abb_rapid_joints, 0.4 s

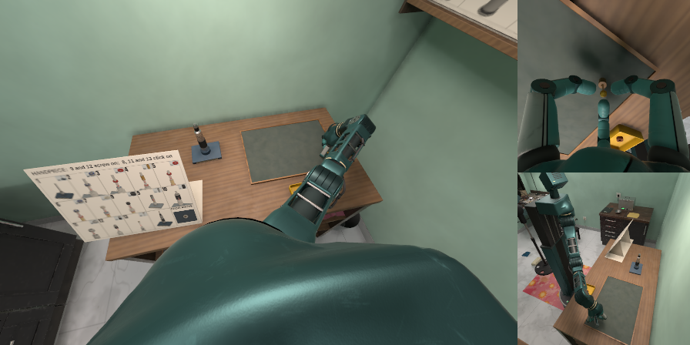R joints 60 54 45 32 -75 126, 436 -494 857, 0 0 -100, -99 12 0, 26, tips 0 -21 136, 18 10 137, -18 11 136. Torso joints 614. Base. Camera 98 -25 1493, 48 -19 -86, -36 -93 0
MoveAbsJ [59.8,54.5,45.4,32.2,-75.4,125.8], vmax, fine, tool0;
g_MoveTo 25.6;
Set_thumb [0.0,-21.4,136.2];
Set_index [17.9,10.4,136.6];
Set_middle [-18.4,10.6,135.9];
Set_torso [613.7];
Set_base [0.0,0.0,0.0];

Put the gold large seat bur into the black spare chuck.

MoveAbsJ [59.9,54.5,45.3,32.2,-75.4,125.8], vmax, fine, tool0;
g_MoveTo 12.3;
Set_thumb [0.0,-14.0,137.0];
Set_index [11.3,6.4,136.7];
Set_middle [-12.3,7.0,136.8];
Set_base [0.0,0.2,0.0];
